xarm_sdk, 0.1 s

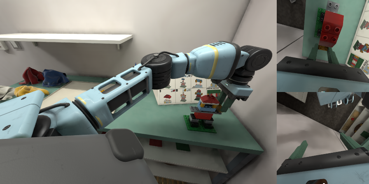R 270 -310 326, 0 0 -100, 0 100 0, 110. L 666 204 125, -1 1 -100, 61 79 0, 31. Base. Head 60 33. Camera 178 77 427, 41 73 -55, 87 -49 0
right.set_servo_cartesian([270.3, -310.0, 325.9, -179.9, 0.0, -180.0])
right.set_gripper_position(850)
left.set_servo_cartesian([666.4, 203.6, 124.5, -179.9, -0.7, 142.6])
left.set_gripper_position(236)
base.move(0.0, 0.0, 0.0)
head.move(60.5, 33.1)

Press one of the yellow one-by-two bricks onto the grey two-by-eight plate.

right.set_servo_cartesian([270.2, -310.3, 326.0, -179.9, 0.0, -180.0])
left.set_servo_cartesian([666.4, 203.6, 120.5, -179.9, -0.7, 142.6])
left.set_gripper_position(1)
base.move(0.0, 0.1, 0.0)
